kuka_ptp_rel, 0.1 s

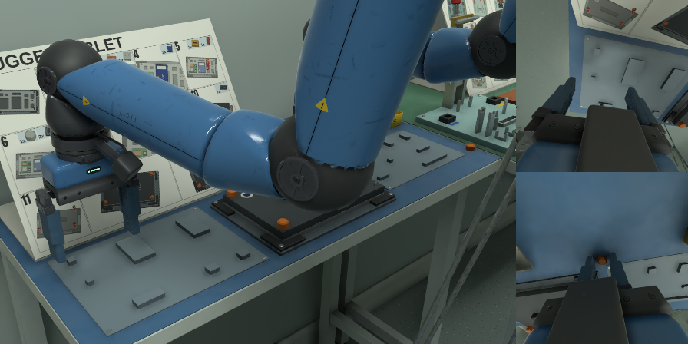R joints -8 18 72 0 -90 8, 542 -152 20, 0 0 -100, -1 -100 0, 29. L joints 19 7 95 0 -102 -20, 457 349 67, 0 0 -100, -1 -100 0, 94. Torso joints 751. Base. Camera -173 591 487, 69 -57 -45, -64 -77 0

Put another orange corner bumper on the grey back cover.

R: PTP_REL {A1 0.00, A2 0.08, A3 -0.38, A4 0.00, A5 0.30, A6 0.00}
